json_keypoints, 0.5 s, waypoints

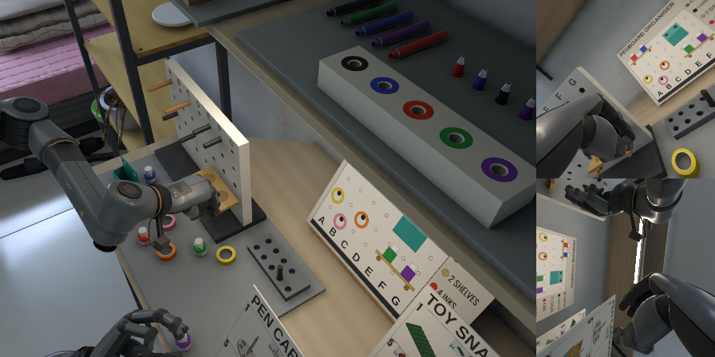R 488 -360 179, 79 -61 -1, 40 50 77, 27, tips 17 25 123, 26 69 125, 6 68 125, -13 40 67. L 648 -95 139, 33 15 -93, -91 -20 -35, 0, tips 16 -44 122, 24 -51 124, 6 -49 123, -14 -43 56. Camera 476 -727 921, 30 62 -73, 90 -44 0
{"right": {"points": [393.4, -286.6, 180.7, 478.8, -371.8, 161.2, 497.6, -348.4, 197.1], "thumb": [16.8, 25.3, 123.1], "index": [25.5, 68.9, 124.7], "middle": [5.6, 68.2, 124.7], "ring": [-13.1, 40.0, 66.6]}, "left": {"points": [608.4, -113.2, 250.8, 638.4, -97.2, 135.3, 656.7, -93.2, 142.3], "thumb": [16.0, -43.9, 122.2], "index": [23.9, -51.3, 124.4], "middle": [5.6, -48.9, 122.7], "ring": [-13.6, -43.1, 56.2]}}

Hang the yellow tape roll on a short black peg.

{"right": {"points": [393.4, -286.4, 180.6, 479.0, -371.5, 161.2, 497.7, -348.1, 196.9], "thumb": [16.9, 24.5, 123.1], "index": [25.6, 69.2, 124.8], "middle": [5.6, 68.2, 124.8], "ring": [-13.2, 40.2, 66.4]}, "left": {"points": [654.1, -128.5, 180.3, 648.2, -132.0, 60.1, 665.4, -121.8, 60.6], "thumb": [20.2, -67.1, 110.9], "index": [22.8, -37.3, 117.8], "middle": [5.6, -39.7, 117.3], "ring": [-13.6, -43.1, 56.1]}}
